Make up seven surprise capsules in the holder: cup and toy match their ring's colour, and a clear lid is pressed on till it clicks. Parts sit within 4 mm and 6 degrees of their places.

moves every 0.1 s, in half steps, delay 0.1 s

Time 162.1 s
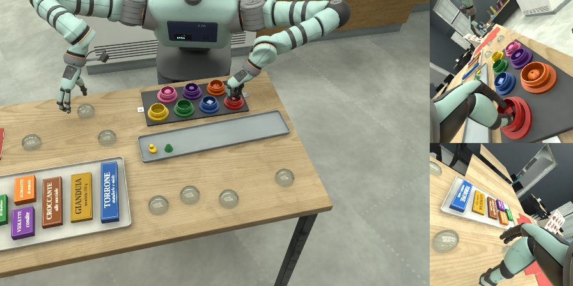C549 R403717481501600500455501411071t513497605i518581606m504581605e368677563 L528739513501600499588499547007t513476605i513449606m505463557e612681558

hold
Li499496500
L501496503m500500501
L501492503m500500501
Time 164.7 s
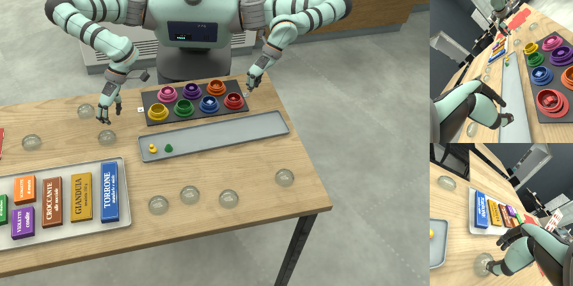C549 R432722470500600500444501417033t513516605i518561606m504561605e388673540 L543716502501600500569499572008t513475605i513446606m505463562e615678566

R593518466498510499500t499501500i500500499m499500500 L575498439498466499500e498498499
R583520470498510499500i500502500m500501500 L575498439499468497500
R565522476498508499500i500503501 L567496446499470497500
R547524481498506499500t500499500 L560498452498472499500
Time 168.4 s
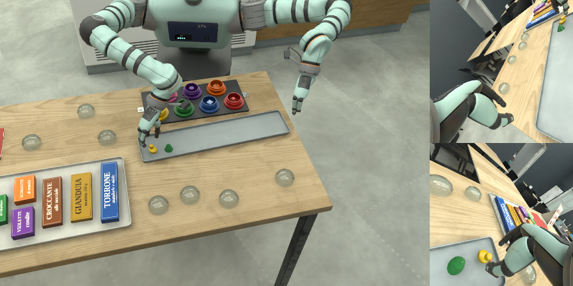C549 R461736459501600500434500425024t513514605i513565605m505536563e416679523 L573716477501600500529499596008t513475605i513446606m505463562e615679565

R499512502t500502500i500497500
R499512502t500502500
R497510501t500507499i500492499m500500498
R497508503t500501500i500499500m501500500
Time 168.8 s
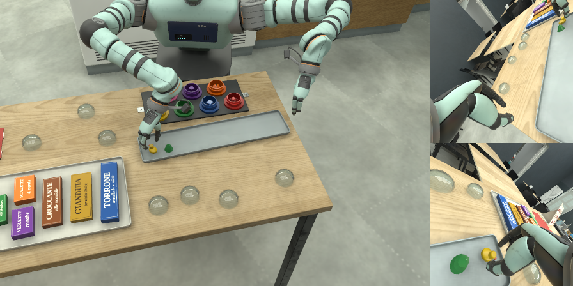C549 R461740459501600500434500425020t513516605i513561605m505536562e416681522 L573716477501600500529500596008t513475605i513446606m505463562e615679565

R498506504t500505499i500496499
R499504502t500499500i500502500m500500501
R499502502
R497502503
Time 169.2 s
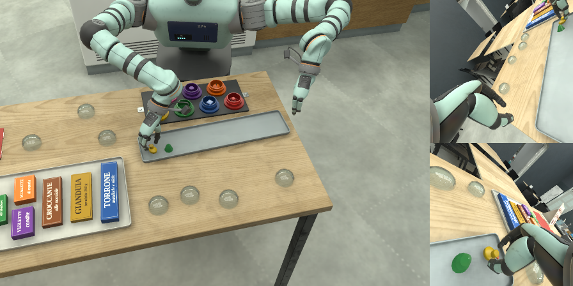C549 R461741459501600500434500425016t513519604i513559605m505536562e416682522 L573716477501600500529500596008t513475605i513446606m505463562e615679565

R497502503
hold
hold
R499498502
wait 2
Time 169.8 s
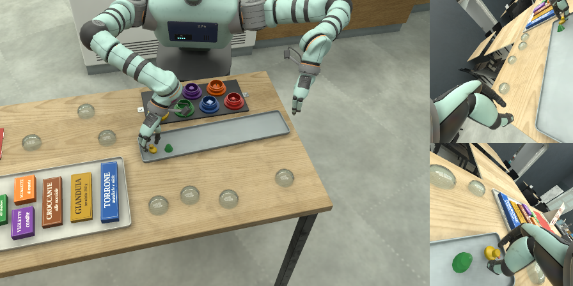C549 R461742459501600500434500425018t513518604i513560605m505536562e416683522 L573716477501600500529500596008t513475605i513446606m505463562e615679565

hold
Rt500505500i500497500
hold
Ri500497500
Rt499504500i499497500
Rt499504500i499497500
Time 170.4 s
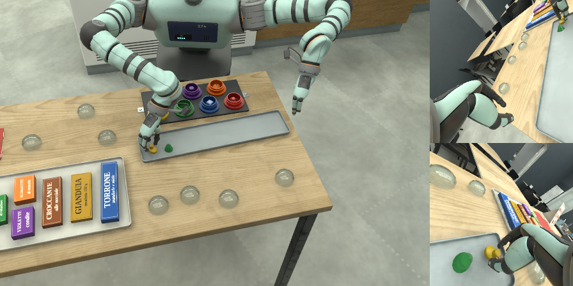C549 R461742459501600500434500425012t513522604i513558605m505536562e416683522 L573716477501600500529500596008t513475605i513446606m505463562e615679565

Ri500496500
Rt500504500i500496500
Rt500504500i500496500
Rt500504500i500496500
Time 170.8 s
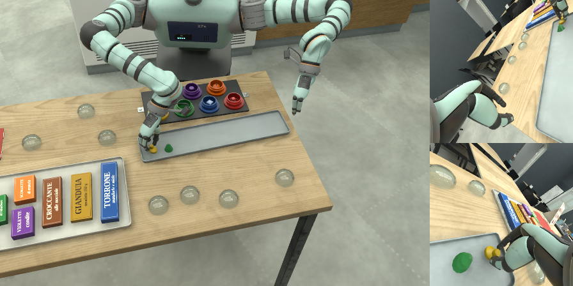C549 R461742459501600500434500425007t512526604i513554605m505536562e416683522 L573716477501600500529499596008t513475605i513446606m505463562e615679565

Rt500504500i500496500
R497492503t500502499i500498499
R497484503t501503499i501497499m500500498
R499470506t501505499i501495499
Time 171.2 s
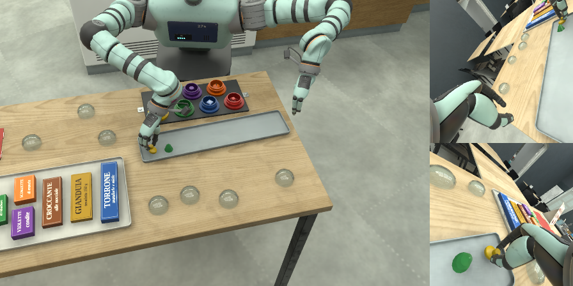C549 R461742459501600500434500425003t512529605i513552606m505536562e416682522 L573716477501600500529499596008t513475605i513446606m505463562e615679565

R501454513m500500497
R499450537t500505499
R499456567
R500470590t500505498i500495498m500500498
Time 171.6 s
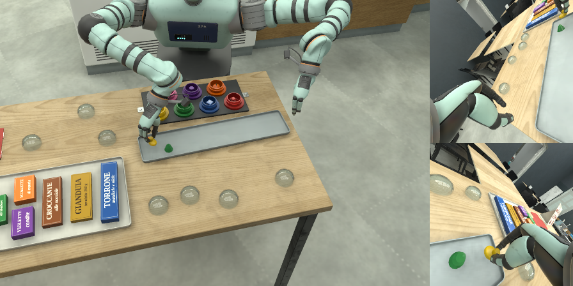C549 R461734462501600500434500425002t513529605i513551606m505536559e415677524 L573716477501600500529499596008t513475605i513446606m505463562e615679565

R503484604
R503494604
R504498597i501495499
R503502584e493496506
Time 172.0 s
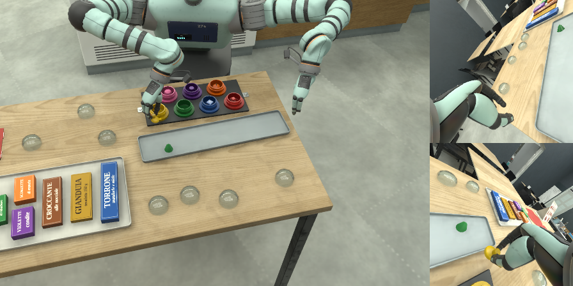C549 R461730481501600499435500424002t512529604i513551605m505537557e408670530 L573716478501600500529499596008t513475605i513446606m505463562e615679565

R503504569
R502508546
R499512523
R498510510
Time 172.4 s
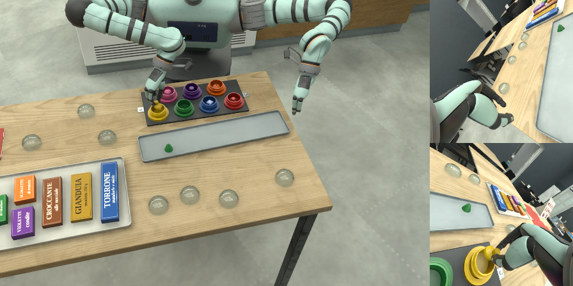C549 R462731498501600499434500424002t512529604i513551606m505536557e407668531 L573716477501600500529499596008t513475605i513446606m505463562e615679565

hold
R499498502
hold
hold
hold
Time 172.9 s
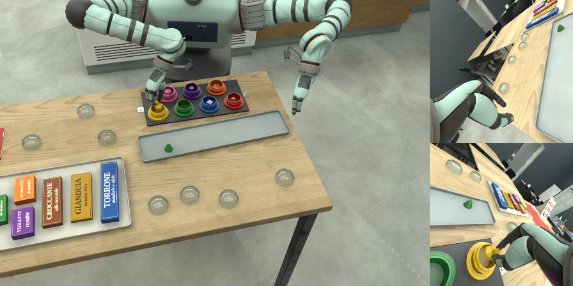C549 R462733499501600500434500425002t512529604i513551606m505536557e407669531 L573716477501600500529499596008t513475605i513446606m505463562e615679565

R497504501
R497510501
R497516501
R497520501
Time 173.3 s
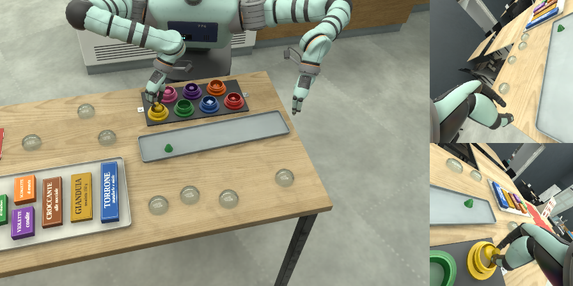C549 R462735499501600500434500425002t512529604i513551606m505536557e407670530 L573716477501600500529499596008t513475605i513446606m505463562e615679565

R497518503
R498512504
R499508502
R499504502
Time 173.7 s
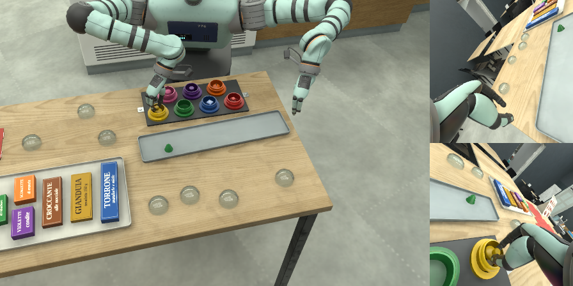C549 R462739499501600500434500425002t512529604i513551606m505536557e407672529 L573716477501600500529499596008t513475605i513446606m505463562e615679565

Rt501505499
hold
hold
Rt501503499i500497499
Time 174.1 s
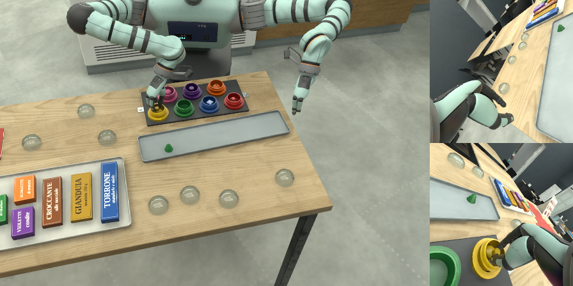C549 R462740499501600500434500425002t513529604i513551606m505536557e407672528 L573716477501600500529500596008t513475605i513446606m505463562e615679565

Rt499500500i500501500
Rt500499500
Rt500498500i500502500
Rt500498500i500502500
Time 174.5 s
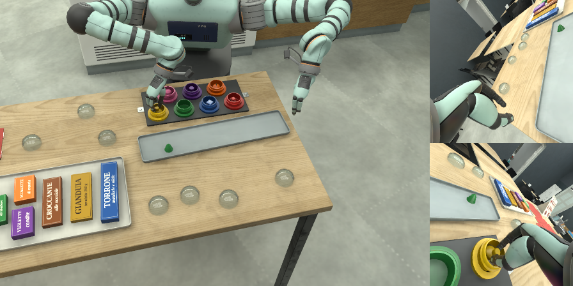C549 R462740499501600500434500425004t512528605i513553606m505536557e407673528 L573716477501600500529499596008t513475605i513446606m505463562e615679565

Rt500498500i500502500
Rt500498500m500500502
Rt500498500m500499503
R497496501
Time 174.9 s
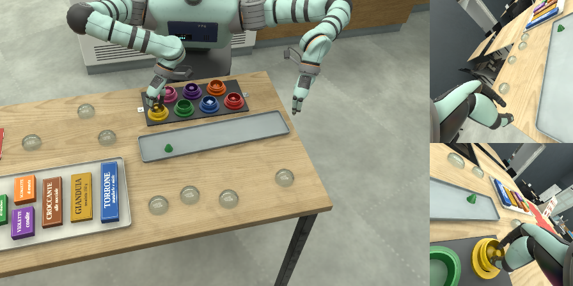C549 R462740499501600500434500425007t512526605i513555606m505536558e407672528 L573716477501600500529499596008t513475605i513446606m505463562e615679565

R497492501m500500502
R499484502
R498476504m500501501
R498472504m500501501
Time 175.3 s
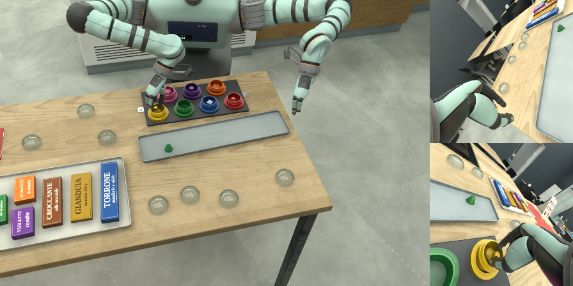C549 R462738499501600500434500425008t512525605i513555606m505536561e407672529 L573716477501600500529499596008t513475605i513446606m505463562e615679565

R497470501m500501501
R497474501m500500501
R497482501m500500501
R497490501
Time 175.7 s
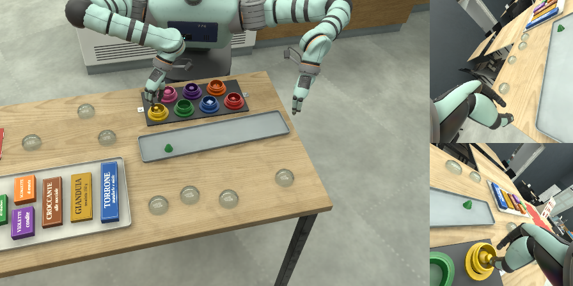C549 R462733499501600500434500425008t512525605i513555606m505537562e406668531 L573716477501600500529500596008t513475605i513446606m505463562e615679565

R498494504
R498496504
hold
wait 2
R500494496t500495500i499505500
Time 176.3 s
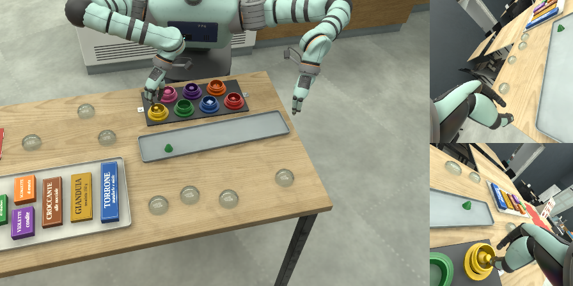C549 R462731499501600500434500425008t512525605i513555606m505537562e406668531 L573716477501600500529499596008t513475605i513446606m505463562e615679565

R503492488t500493500i499506500
R507490475
R511490459
R518494443
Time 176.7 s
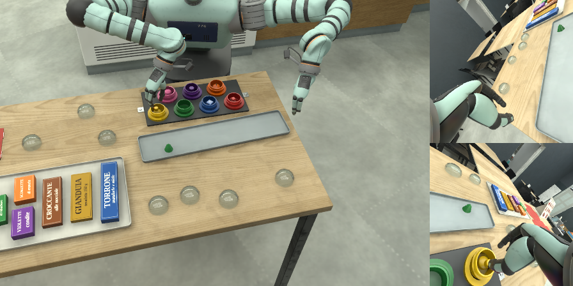C549 R463730495501600500434501425017t512519605i513560606m505537562e408668531 L573716477501600500529500596008t513475605i513446606m505463562e615679565

R522496429
R523496421
R523498416e544530473
R521500422498500499500
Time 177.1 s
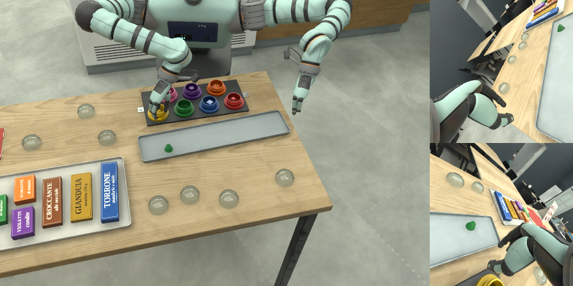C549 R468730480500600501434501425018t512518604i512561606m505537562e416670527 L573716477501600500529499596008t513475605i513446606m505463562e615679565

R519504432
R518506444 L498494504
R513510460
R508510477
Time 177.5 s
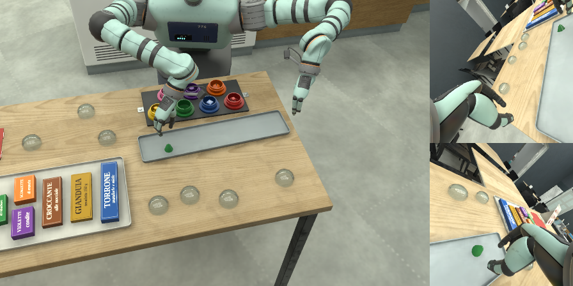C549 R473731464500600501434501425018t512518604i512561606m505537562e425675523 L573716477501600500529500596008t513475605i513446606m505463562e615679565

R502508490
R500504496
hold
hold
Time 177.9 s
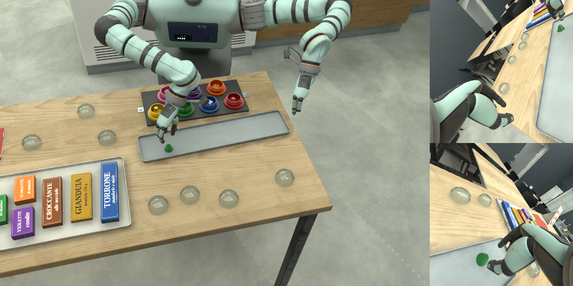C549 R474733460501600500434501425018t512518604i512561606m505537562e428678521 L573716478501600500529500596008t513475605i513446606m505463562e615679565

hold
hold
R497506503
R497514503
R497524501
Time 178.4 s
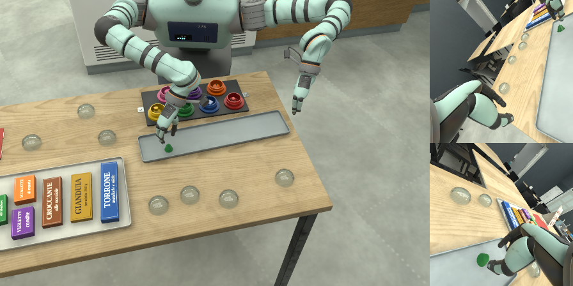C549 R474734460501600500434501425018t512518604i512561606m505537562e428678521 L573716478501600500529500596008t513475605i513446606m505463562e615679565

R499532502
R499528502
R499522502
R498514504
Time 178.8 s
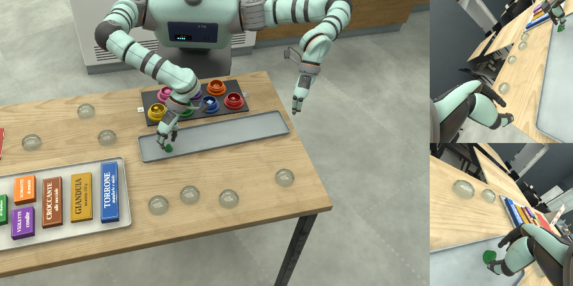C549 R474741460501600500434501425018t512518604i512561606m505537562e428682520 L573716477501600500529499596008t513475605i513446606m505463562e615679565

R498506504
hold
R497498501
hold
hold
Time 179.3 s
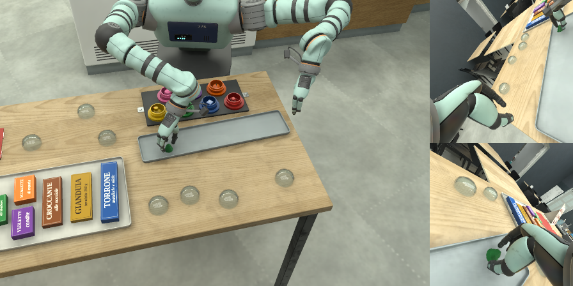C549 R474744460501600500434501425018t512518604i512561606m505537562e428683520 L573716478501600500529500596008t513475605i513446606m505463562e615679565

hold
Rt500506500i500493500
hold
Rt500506500i500493500
R498498504t501505500i501493500
Rt500504500i501493500
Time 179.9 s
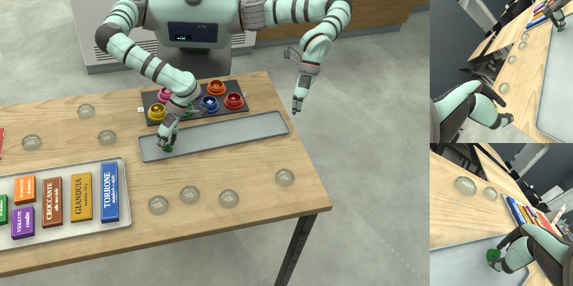C549 R474743460501600500434501425009t512523605i512554606m505537562e428683520 L573716478501600500529500596008t513475605i513446606m505463562e615679565

Rt500504500
R499492502t501503499i501494498
R497486501t501505498i501494497m500500497
R498476506t501508498i501492498
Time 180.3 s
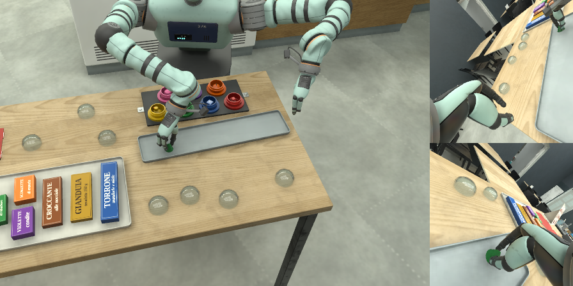C549 R474743460501600500434501425005t513525605i513550606m505537562e428683520 L573716478501600500529500596008t513475605i513446606m505463562e615679565

R500460511i501494499
R503452528t500507499m500500497
R509454554
R516464574e491474511
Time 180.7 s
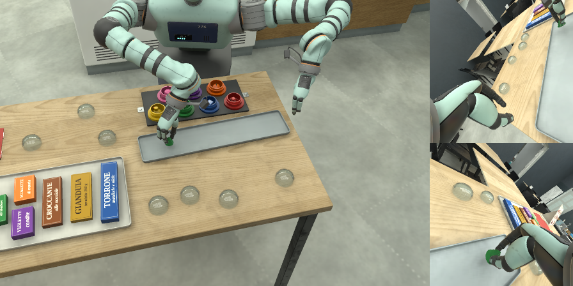C549 R475736463501600500434500425005t513526605i513550606m505537559e427678521 L573716477501600500529499596008t513475605i513446606m505463562e615679565

R521478588
R520488594
R522494595
R522498590
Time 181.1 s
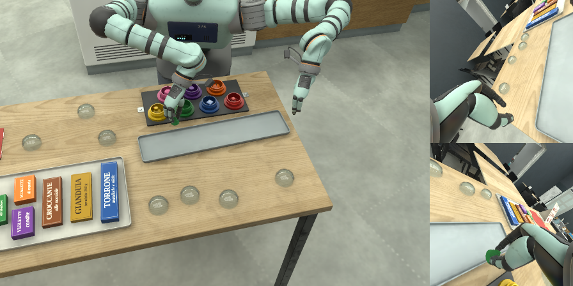C549 R479731481501600499434500425005t512526605i514549606m505537557e425671525 L573716478501600500529499596008t513475605i513446606m505463562e615679565

R520500585
R517500573
R512504558e512504497
R507508540e511510494
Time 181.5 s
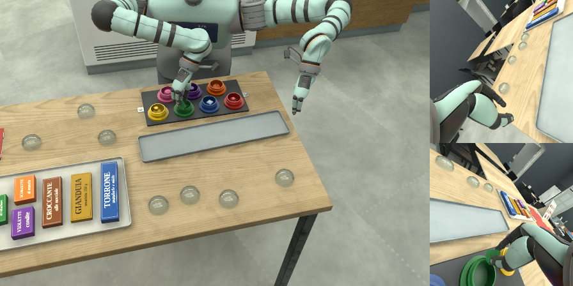C549 R483731499501600499434500425005t512526605i514549606m505537557e427668526 L573716478501600500529499596008t513475605i513446606m505463562e615679565

R502512520e507510494
R499510506e505512493
hold
hold
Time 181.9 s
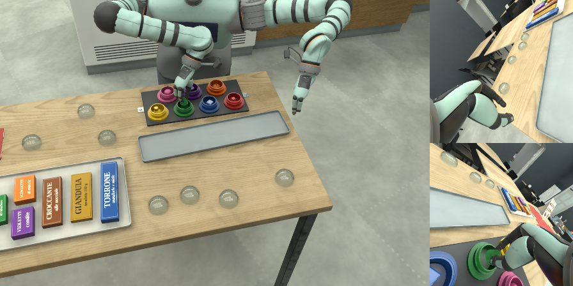C549 R485734504501600500434500425005t512526605i514549606m505537557e429669525 L573716477501600500529499596008t513475605i513446606m505463562e615679565

hold
hold
Rt502507498i501493498m500500499
hold
hold
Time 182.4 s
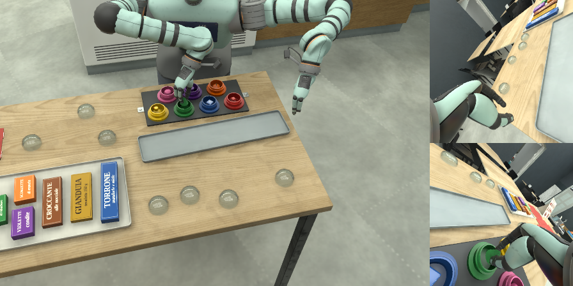C549 R485734504501600500434501425005t513526605i514549606m505537557e429669525 L573716478501600500529499596008t513475605i513446606m505463562e615679565

R497502501
R496506500
R496512500
R497516501
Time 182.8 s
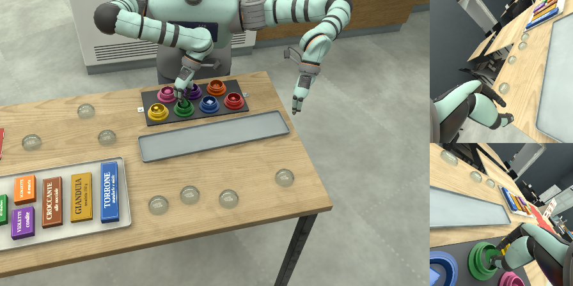C549 R484735503501600500434501425004t514526605i514549606m505537556e429670525 L573716478501600500529500596008t513475605i513446606m505463562e615679565

R499516502
R499512502
R497506501
R497502501
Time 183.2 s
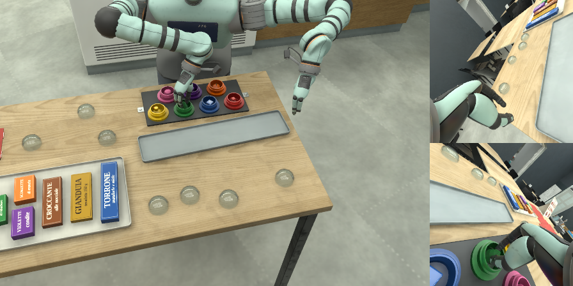C549 R484739503501600500434501425004t514526605i514549606m505537556e429672524 L573716477501600500529499596008t513475605i513446606m505463562e615679565

hold
hold
hold
Rt500503499i500496499
Rt499500500i500499500
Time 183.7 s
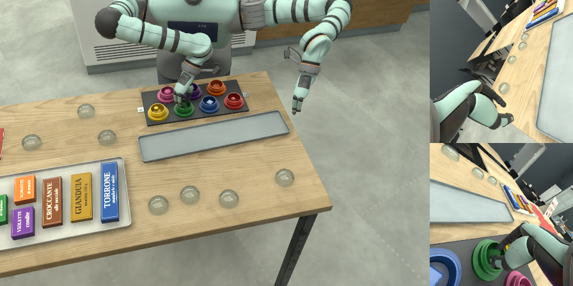C549 R484740503501600500434501425004t514526605i514549606m505537556e429673524 L573716478501600500529500596008t513475605i513446606m505463562e615679565

Rt500499500i500501500
Rt500499500i500502500
Rt501498500i500503500
Rt501497500i500503500
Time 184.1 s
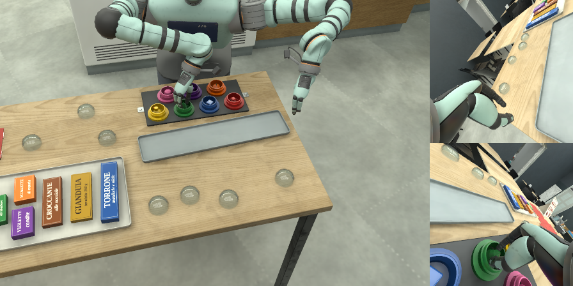C549 R484740503501600500434501425007t513524605i513551606m505537556e429673524 L573716478501600500529499596008t513475605i513446606m505463562e615679565

Rt500497500i500505499m500500502
Rt499500500i499503499m500499503
Rm500499503
Rt499501500m500499503
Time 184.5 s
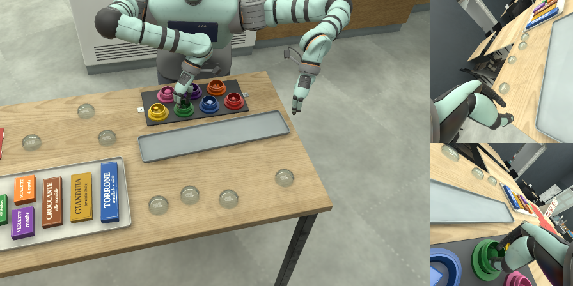C549 R484739503501600500434501425009t513523605i513554605m506536559e429673524 L573716478501600500529500596008t513475605i513446606m505463562e615679565

R497496501i499502500m500500502
R497492501
R499484502m500501501
R499476502m500501501
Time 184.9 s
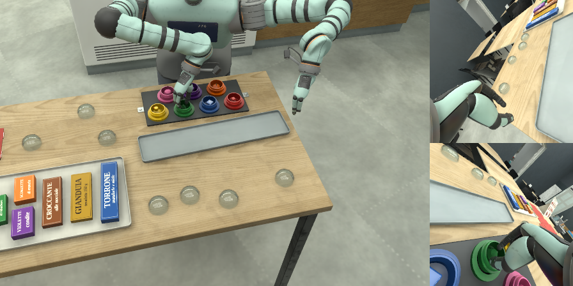C549 R484739503501600500434501425009t513524605i512555605m506536561e429672524 L573716477501600500529499596008t513475605i513446606m505463562e615679565

R498472504i500499500
R498470504
R499474502
R497482501
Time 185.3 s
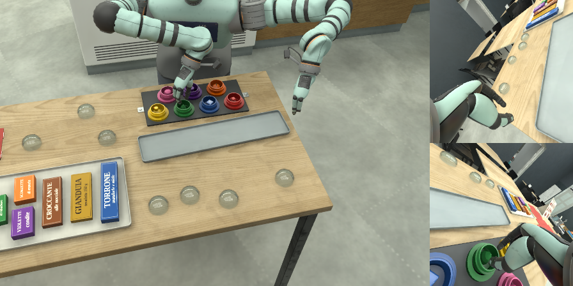C549 R484733503501600500434501425009t513524605i512555605m506537562e428669526 L573716478501600500529500596008t513475605i513446606m505463562e615679565

R497490503
hold
hold
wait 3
R496488500t500495500i500505500
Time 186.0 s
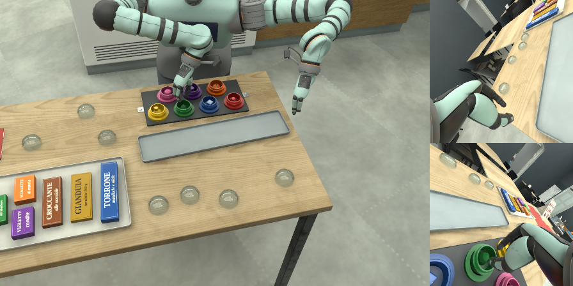C549 R484732503501600500434501425009t513524605i513555605m506537562e428667526 L573716478501600500529499596008t513475605i513446606m505463562e615679565

R490480498t500489500i500511500
R474472495t500485500i500515500
R452470490t500483500i500517500
R430474481t500483500i500517500e433498514
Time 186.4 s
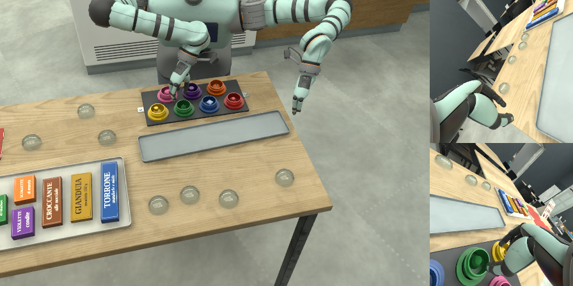C549 R482728502501600500434501425024t513514605i512565605m506537562e425665528 L573716477501600500529500596008t513475605i513446606m505463562e615679565

R412482473e416506518
R402490470
R399494471
R400498470
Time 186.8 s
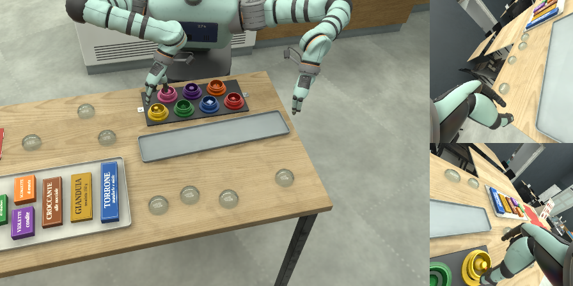C549 R461724496501600500434501425049t513498605i512582606m506537562e407665533 L573716477501600500529499596008t513475605i513446606m505463562e615679565

R401498468
R398498469
R397498471
R398498469
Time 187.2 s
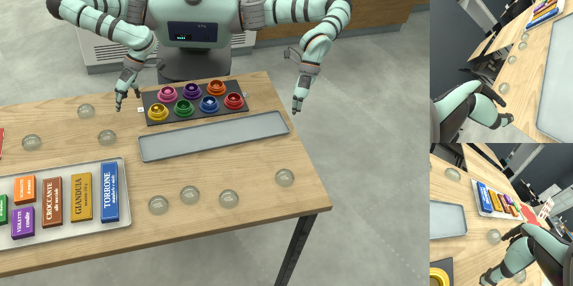C549 R438725488501600501434501425049t513497605i512582605m506537562e390668541 L573716478501600500529500596008t513475605i513446606m505463562e615679565

R400498470
R399498471
R397498471
R400498470
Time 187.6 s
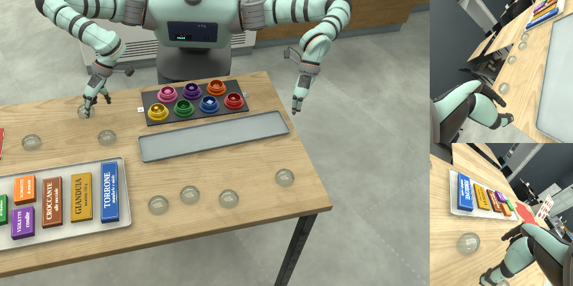C549 R416725481501600501434501425049t513497605i512582605m506537562e378673551 L573716478501600500529500596008t513475605i513446606m505463562e615679565

R400498470
R400496470
R400496470
R400498470
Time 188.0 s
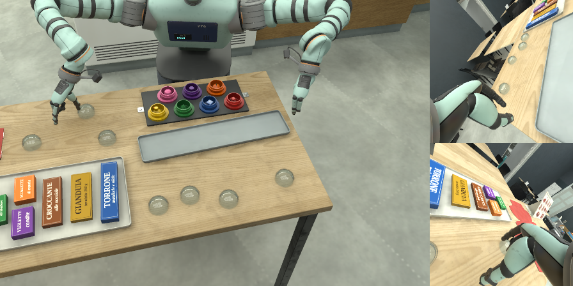C549 R393725473501600501434501425049t513497605i512582605m506537562e371677557 L573716478501600500529500596008t513475605i513446606m505463562e615679565

R402502470
R410514472
R422524475
R444534482
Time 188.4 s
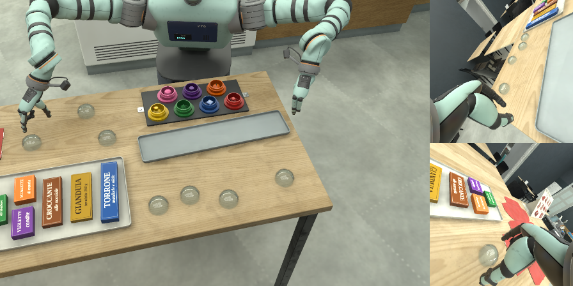C549 R374727467501600501434502425049t513497605i512582605m506537562e369681558 L573716478501600500529500596008t513475605i513446606m505463562e615679565

R467538490
R485530495
R496518498
R502506501
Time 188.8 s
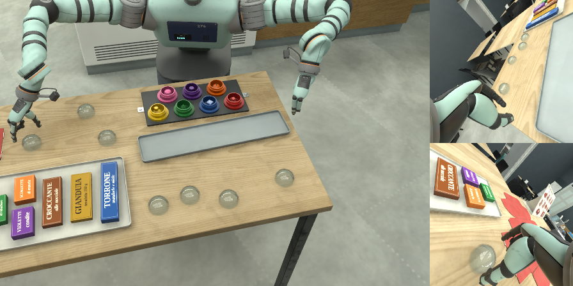C549 R365735464501600500434501425049t513497605i512582605m506537562e369684557 L573716477502600500529499596008t513475605i513446606m505463562e615679565

hold
hold
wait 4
R504496502
hold
